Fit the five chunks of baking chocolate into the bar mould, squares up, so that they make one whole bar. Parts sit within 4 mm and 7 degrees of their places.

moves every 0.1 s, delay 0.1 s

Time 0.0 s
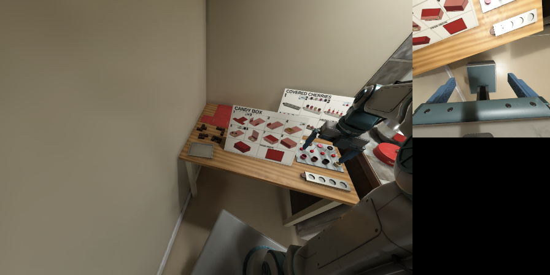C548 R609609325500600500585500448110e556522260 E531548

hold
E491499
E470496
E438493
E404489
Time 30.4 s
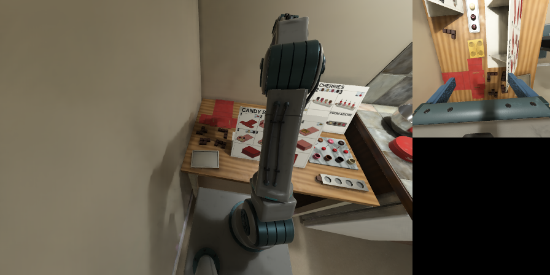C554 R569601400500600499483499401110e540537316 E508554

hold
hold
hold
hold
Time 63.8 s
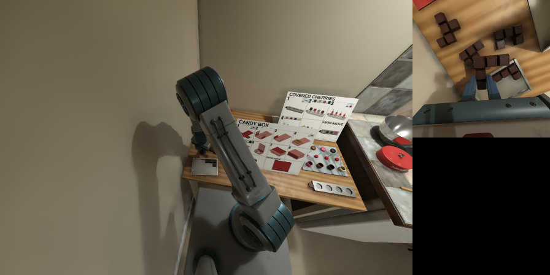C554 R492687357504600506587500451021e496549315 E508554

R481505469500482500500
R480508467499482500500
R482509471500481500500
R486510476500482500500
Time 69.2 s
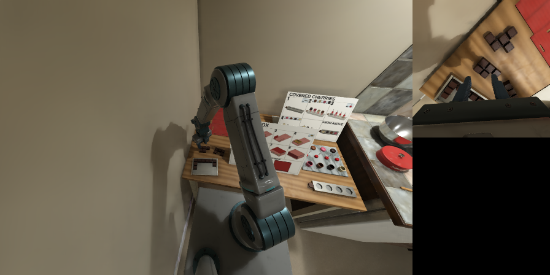C554 R492687370499600502573500569042e516553329 E508554

R507505532499481499500
R506505531500481500504
R505506527500481500500
R504506523500481499500
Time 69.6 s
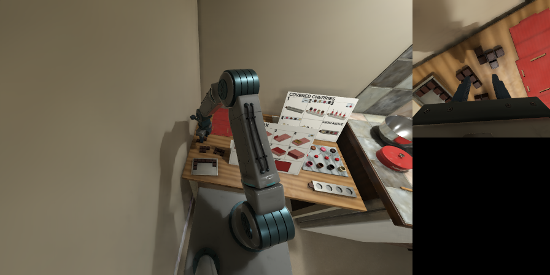C554 R496689385499600501547500588046e523562338 E508554

R503508517500481499500
R502509511500483499500
R502509505500490500500
R501509501500497500503
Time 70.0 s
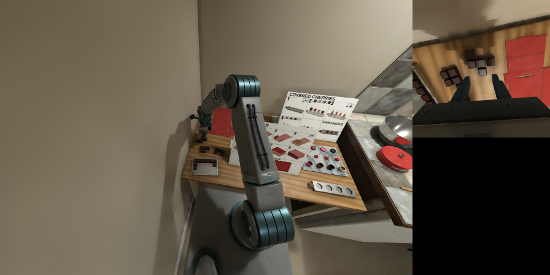C554 R497692391500600500525500597046e526567341 E508554

R500506500
R500503500500500500495
hold
hold
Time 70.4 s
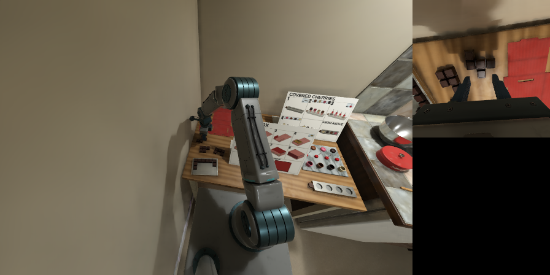C554 R497695392500600500523500597044e526569342 E508554

hold
hold
R500502500
R500505500500501500496
R500508500
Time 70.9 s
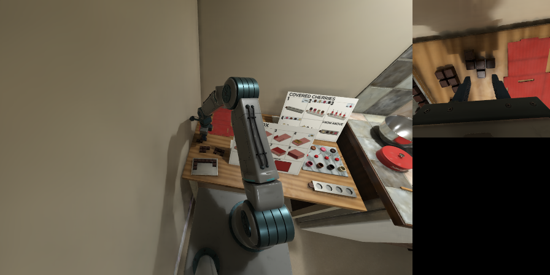C554 R497695392500600500523500597044e526569343 E508554

R500509500500501500497
R500510500
R500510499
R500509499
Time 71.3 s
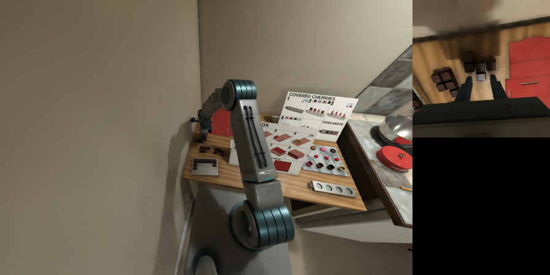C554 R497699392500600500524500597036e525572344 E508554

R500507500500501500500
hold
R500501500500500500503
hold
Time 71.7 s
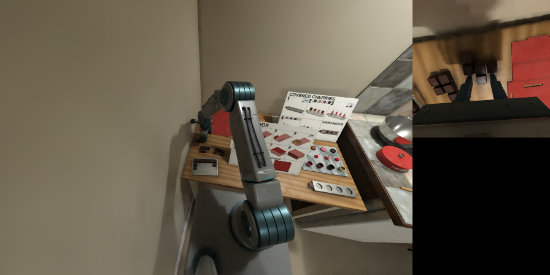C554 R497702392500600500525500597038e524574345 E508554

R500500500500500500496
hold
hold
hold
R501500500500500500496
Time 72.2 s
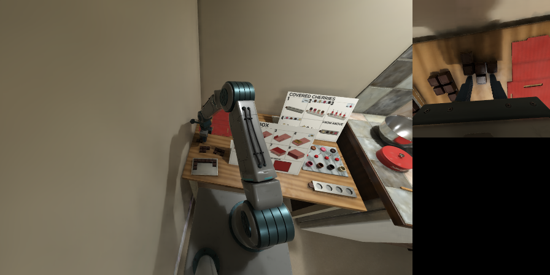C554 R497702392501600500525500597035e524574345 E508554

hold
R500500500500500500496
hold
R500499499501500500496
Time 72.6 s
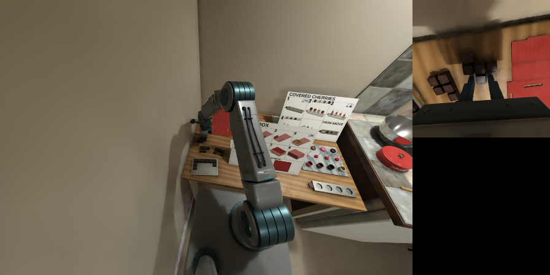C554 R497702392501600500525500597027e524574345 E508554

hold
R500500500500500500496
hold
R500500500500500500496
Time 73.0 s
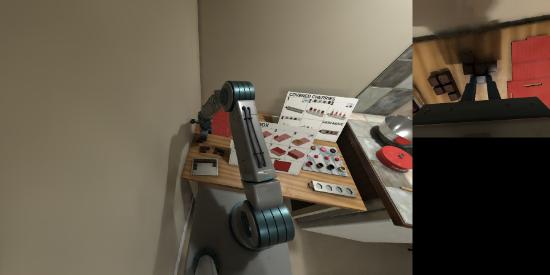C554 R497702392500600500525499597020e524573345 E508554

hold
R500500500500500500496
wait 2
R501496500
R501490500
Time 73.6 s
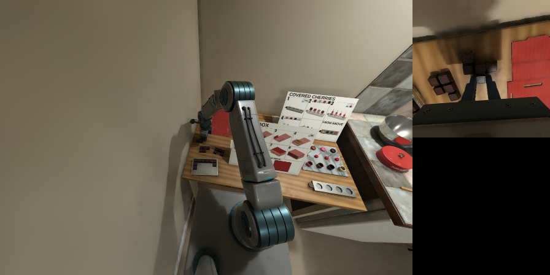C554 R497701391501600500525500597020e524573344 E508554

R500483499
R500480498
R500481495500499500500
R500484492500498500500
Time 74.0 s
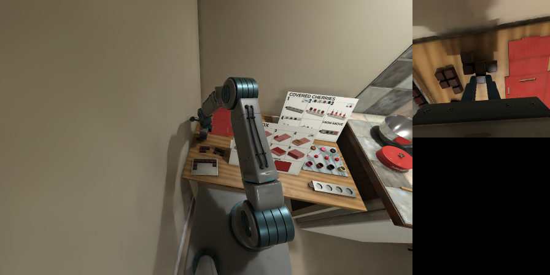C554 R497694391500600501524499597020e525567342 E508554

R499487480499497500500
R498488469499496500500
R497489458500496500500
R497490452500496500500
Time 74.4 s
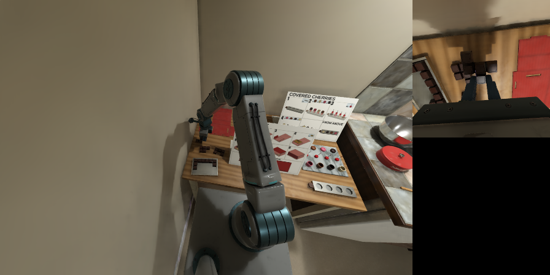C554 R496689379500600500519500598020e525559336 E508554

R496493451500495500500
R495496453499495500500
R495499453499496500500
R496501451500496500500
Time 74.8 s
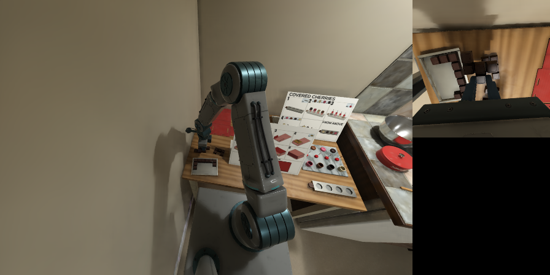C554 R494687359500600500513500599020e521550328 E508554

R497504450500496500500
R496506451500496500500
R497507461500496500500
R498508471499496500500
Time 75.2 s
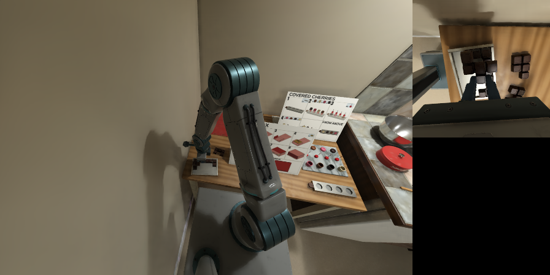C554 R493689341500600501507499600020e514546322 E508554

R499510485
R501512495
R501511499
R500509500
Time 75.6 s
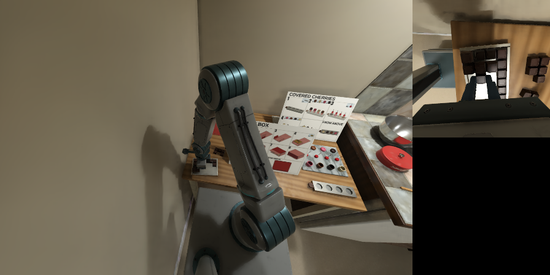C554 R493694335500600500505500600020e508549322 E508554

R500505500
hold
hold
R501500501
R501502501
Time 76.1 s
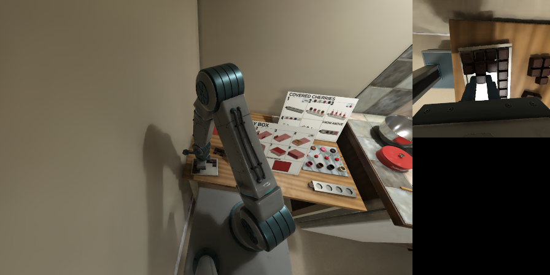C554 R493695335500600500505500600020e507550322 E508554

R501503501
R501503500
R501503500
R501504500501499500500
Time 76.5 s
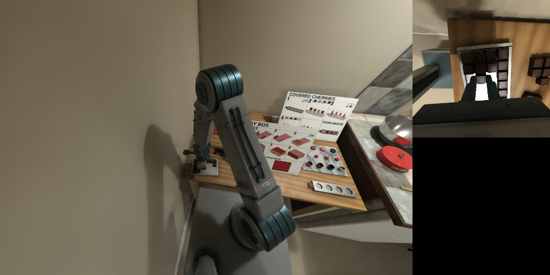C554 R494696336500600500505500600020e506551323 E508554

hold
R500502500500500500500
hold
hold
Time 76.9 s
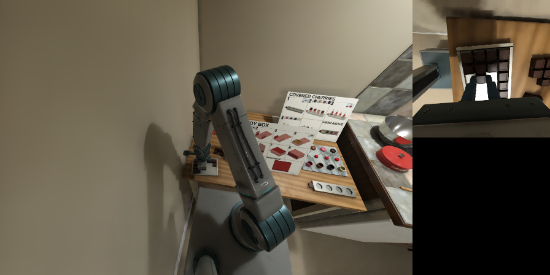C554 R494698336500600500504500600020e505552324 E508554

hold
hold
R501501500
R501502500
R500503500
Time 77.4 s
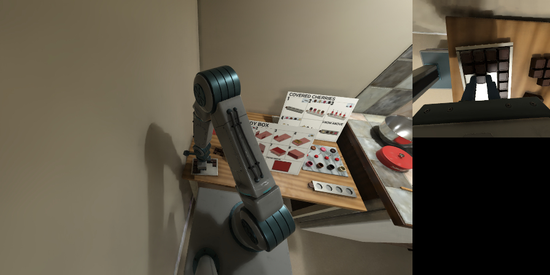C554 R494698336500600500504500600020e505552324 E508554

R500503501
R500504500
R500503500
hold
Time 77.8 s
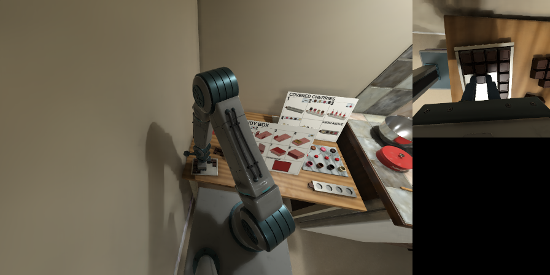C554 R494699336500600500504500600020e504554324 E508554

hold
hold
R500500499
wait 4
R499500499
hold
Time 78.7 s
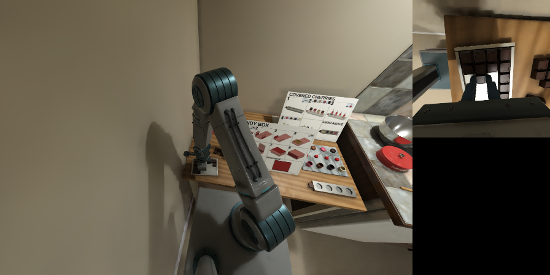C554 R494700336500600500504500600020e504554324 E508554

hold
R499500500
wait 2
R499500500500500500514
R499500500500500500512
hold
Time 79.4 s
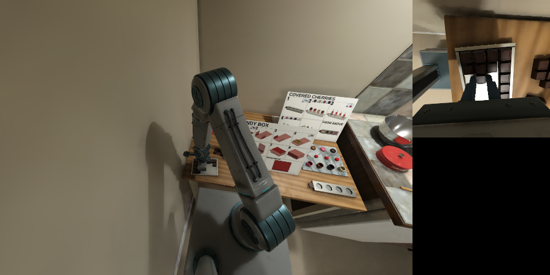C554 R493700335500600500504500600033e503554324 E508554

hold
hold
hold
R501494500
R501488500
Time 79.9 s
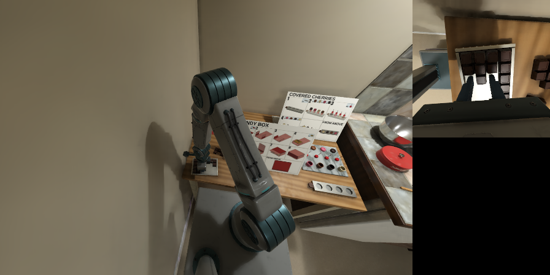C554 R493700335500600500504500600032e503554324 E508554

R501483500
R501481503500500500512
R499483514500501500500
R499487527500501500511
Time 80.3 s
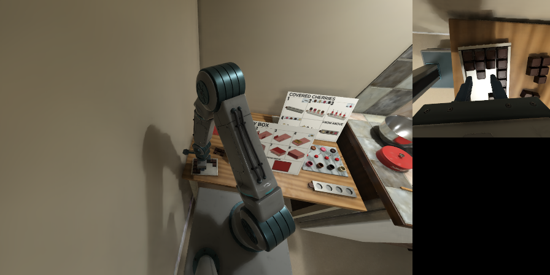C554 R493692336500600500504500600044e510548322 E508554

R499492541500502500500
R500495548500502500506e520509517
R501499547
R501503541500500500505
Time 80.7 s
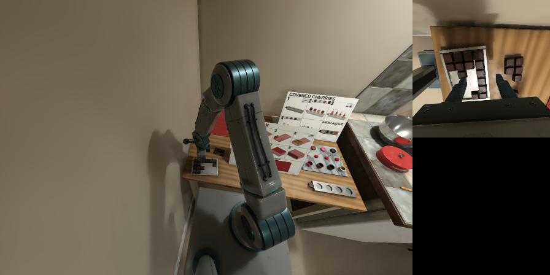C554 R493689351501600500507500600061e516549326 E508554

R500508535
R500511531
R500512524
R499509516
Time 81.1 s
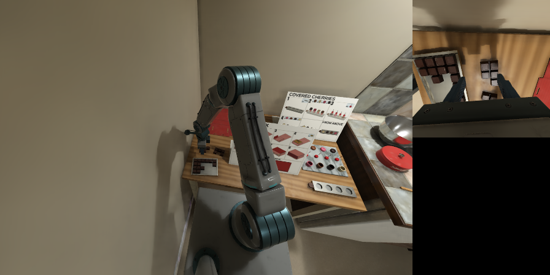C554 R493692366501600500507500600066e521557333 E508554

R499505507
R500502502500500501505
hold
R500500500500500500497
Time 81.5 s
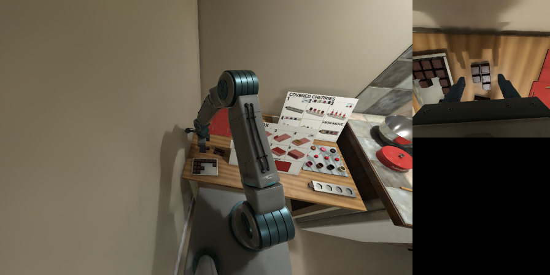C554 R493695371500600500507500600071e521560336 E508554

hold
R500499500
hold
hold
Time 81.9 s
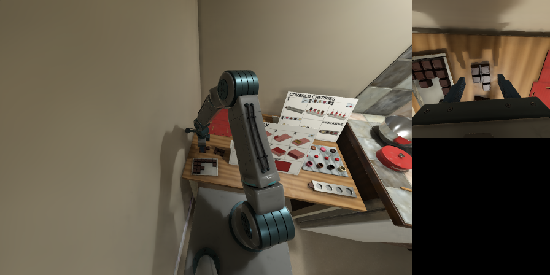C554 R493695371500600500507500600068e521560336 E508554

hold
R500502500500500500503
R500505500500500500496
R500508500500500500496
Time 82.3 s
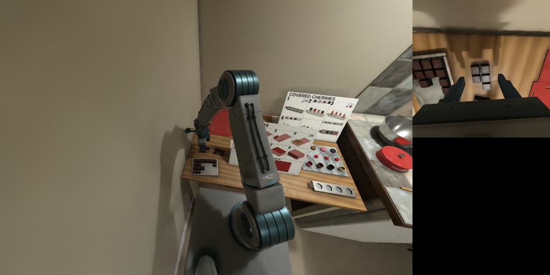C554 R493695371500600500507500600071e521560336 E508554

R500511499500500500497
R500512499500500500496
R500511499
R500509499500500500496
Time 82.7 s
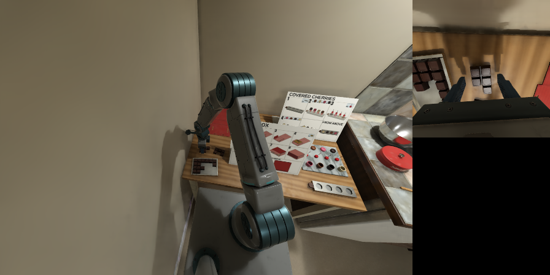C554 R493699371500600500507500600067e520563338 E508554

R500506500
R500503500500500500497
hold
hold
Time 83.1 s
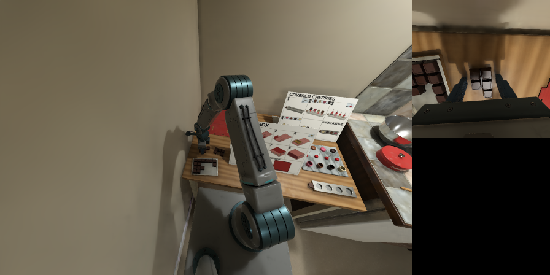C554 R493702370500600500506500600060e519565339 E508554

hold
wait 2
R500500500500500500496
hold
R500500500500500500496
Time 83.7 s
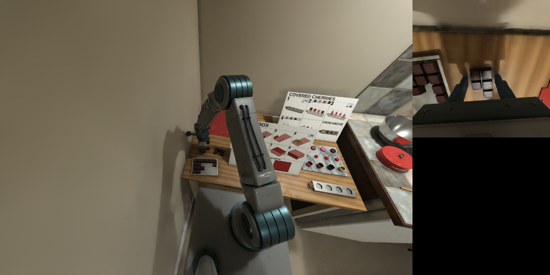C554 R493702370500600500506500600056e519565339 E508554

hold
R501500500500500500496
hold
R500500500500500500496
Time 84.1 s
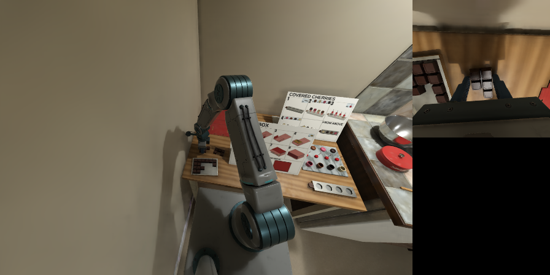C554 R493702370500600500506500600048e519565339 E508554

hold
R500500500500500500496
hold
R500499500500500500496
hold
R500500500
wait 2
R500494500
